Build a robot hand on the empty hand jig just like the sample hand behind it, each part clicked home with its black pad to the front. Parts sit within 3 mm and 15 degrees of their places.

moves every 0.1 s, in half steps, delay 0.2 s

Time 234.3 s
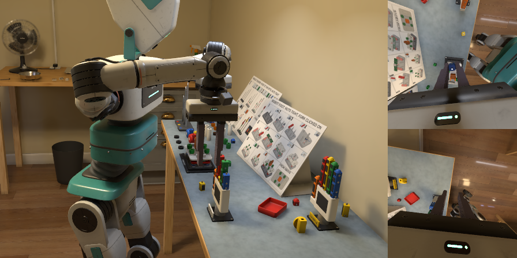C519 R513614505500600500402500482036e442555482 L520620621500600501409501458021e531568692

hold
hold
hold
B500500498
B500500492
B500500483
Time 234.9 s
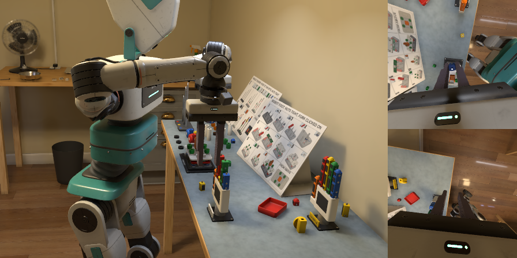C519 R513614505500600500402500482036e442555482 L520620620500600501409501458021e531569692

B500500473
R499500499 B500500465
B500500457
B500500450
L500500497 B500500443
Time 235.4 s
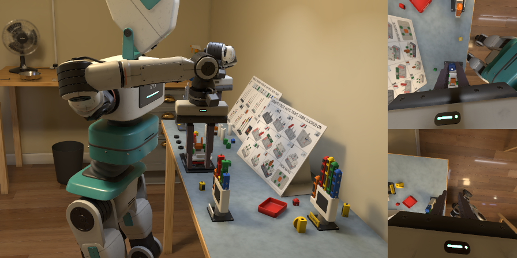C519 R503614498500600500400500491036e427555482 L521620612500600501406501466021e539569681

R497500500 B500500437
B500500431
B500500427
B500500424
B500500421
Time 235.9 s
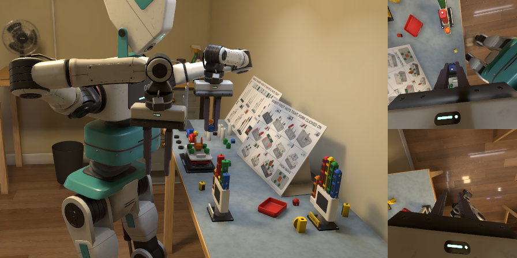C519 R473614484500600500401500515036e395555487 L518620591500600501401501489021e552569652

B500500419
R499500499 B500500419
B500500420
B500500422
L500500500499502501500 B500500424
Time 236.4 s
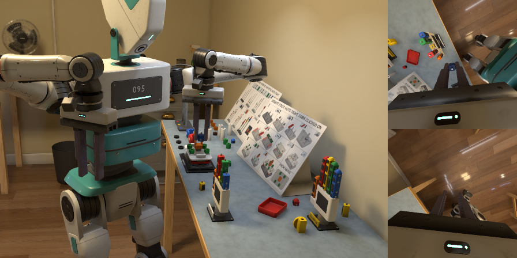C519 R432614477500600500410500544036e358555504 L507620566501600500402501520021e558569614

B500500427
R501500501 B500500432
B500500438
B500500444
B500500450
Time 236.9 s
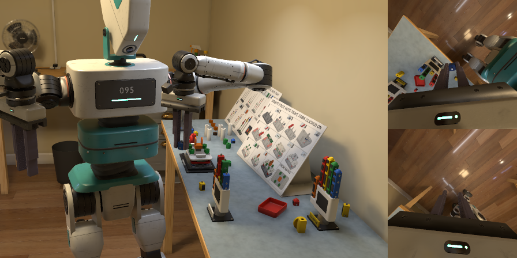C519 R395614482501600500426500567036e332555527 L491620547500600500412500547021e554569580

L501500501 B500500458
R501500499 B500500467
B500500475
L501500501500498500500 B500500483
R503500500
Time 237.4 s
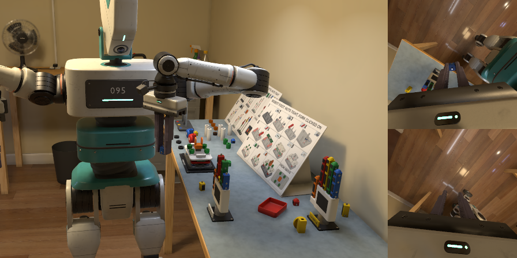C519 R374614490501600500438500578036e320555543 L479620538500600500420500561021e548569562

B505500499
B516500501
L502500496 B530500500
B543500500
B552500500
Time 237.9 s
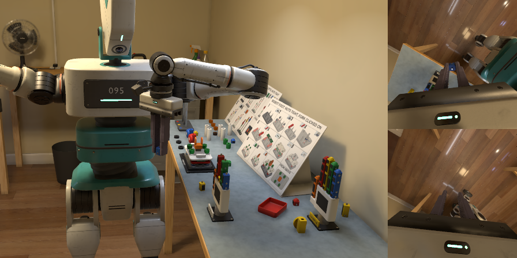C519 R373613487500600500439501579036e321555538 L479620533500600499421501561021e549569555

B558500500
B561500500
B561500500
B558500500
B552500500
